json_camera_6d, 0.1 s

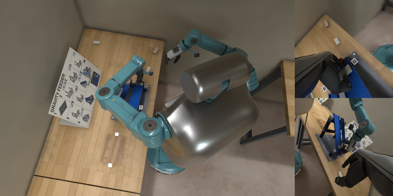R 149 -224 1243, -5 36 93, -96 24 -14, 21, tips 15 22 125, 15 73 125, 6 43 74. L -55 -89 1284, -14 82 55, -10 54 -83, 11, tips 17 -28 106, 18 -64 108, 6 -44 70. Base. Camera 1282, 5 -36 -93
{"right": {"position": [0.149, -0.224, 1.243], "rotation": [0.269, 0.904, -0.333, -0.962, 0.235, -0.139], "gripper": 0.021, "thumb": [0.015, 0.022, 0.125], "index": [0.015, 0.073, 0.125], "middle": [0.006, 0.043, 0.074]}, "left": {"position": [-0.055, -0.089, 1.284], "rotation": [0.985, 0.171, -0.006, -0.100, 0.542, -0.835], "gripper": 0.011, "thumb": [0.017, -0.028, 0.106], "index": [0.018, -0.064, 0.108], "middle": [0.006, -0.044, 0.070]}, "base": [0.000, 0.000, 0.000]}

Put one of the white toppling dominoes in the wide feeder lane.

{"right": {"position": [0.149, -0.224, 1.243], "rotation": [0.269, 0.904, -0.333, -0.962, 0.235, -0.139], "gripper": 0.022, "thumb": [0.016, 0.022, 0.125], "index": [0.015, 0.073, 0.125], "middle": [0.006, 0.043, 0.074]}, "left": {"position": [-0.056, -0.087, 1.286], "rotation": [0.985, 0.171, -0.007, -0.099, 0.541, -0.835], "gripper": 0.010, "thumb": [0.017, -0.029, 0.106], "index": [0.018, -0.062, 0.107], "middle": [0.006, -0.044, 0.069]}, "base": [0.000, 0.000, 0.000]}
